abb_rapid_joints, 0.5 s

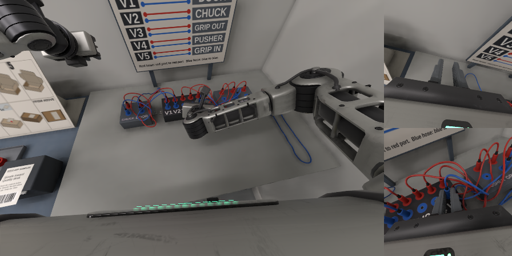R joints 72 18 -112 105 5 -95 -66, 498 -62 64, 88 -17 -43, -18 -98 2, 12. L joints 98 64 -97 114 47 -67 -109, 555 300 238, 75 13 -64, 17 -98 0, 23. Torso joints 426. Base. Head -3 57. Camera 110 -4 465, 54 -3 -84, -6 -100 0
T_ROB_R: MoveAbsJ [72.1,17.5,-111.9,105.3,4.7,-95.1,-65.9], vmax, fine, tool0;
T_ROB_R: g_MoveTo 11.7;
T_ROB_L: MoveAbsJ [98.0,63.9,-97.0,114.2,47.2,-66.7,-109.4], vmax, fine, tool0;
T_ROB_L: g_MoveTo 22.7;
Set_torso [425.8];
Set_base [0.0,0.0,0.0];
Set_head [-3.4,57.3];

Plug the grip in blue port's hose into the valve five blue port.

T_ROB_R: MoveAbsJ [73.0,18.0,-111.2,107.0,5.2,-96.2,-66.6], vmax, fine, tool0;
T_ROB_R: g_MoveTo 0.4;
Set_head [-3.3,57.2];
